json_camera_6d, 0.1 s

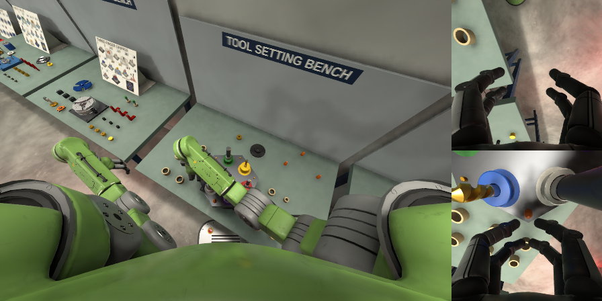R -143 115 764, -1 49 87, 0 87 -49, 21, tips 18 -18 146, 18 20 146, -18 10 143, -18 -10 143. L -534 124 739, 0 50 87, -71 61 -35, 71, tips 18 43 146, 18 -43 147, -18 -43 147, -18 43 147. Base. Head 0 60. Camera 864, 0 -50 -87
{"right": {"position": [-0.143, 0.115, 0.764], "rotation": [1.000, 0.007, 0.008, -0.002, 0.870, -0.492], "gripper": 0.021, "thumb": [0.018, -0.018, 0.146], "index": [0.018, 0.020, 0.146], "middle": [-0.018, 0.010, 0.143], "ring": [-0.018, -0.010, 0.143]}, "left": {"position": [-0.534, 0.124, 0.739], "rotation": [0.706, 0.614, -0.352, -0.708, 0.613, -0.351], "gripper": 0.071, "thumb": [0.018, 0.043, 0.146], "index": [0.018, -0.043, 0.147], "middle": [-0.018, -0.043, 0.147], "ring": [-0.018, 0.043, 0.147]}, "base": [0.000, 0.000, 0.000], "head": [-0.001, 1.048]}

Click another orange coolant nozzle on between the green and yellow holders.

{"right": {"position": [-0.144, 0.089, 0.717], "rotation": [1.000, 0.004, 0.003, -0.002, 0.868, -0.497], "gripper": 0.043, "thumb": [0.018, -0.029, 0.146], "index": [0.018, 0.030, 0.146], "middle": [-0.018, 0.029, 0.146], "ring": [-0.018, -0.028, 0.146]}, "left": {"position": [-0.534, 0.125, 0.739], "rotation": [0.706, 0.614, -0.351, -0.708, 0.614, -0.350], "gripper": 0.071, "thumb": [0.018, 0.043, 0.146], "index": [0.018, -0.043, 0.147], "middle": [-0.018, -0.044, 0.147], "ring": [-0.018, 0.043, 0.147]}, "base": [0.000, 0.000, 0.000], "head": [-0.001, 1.048]}
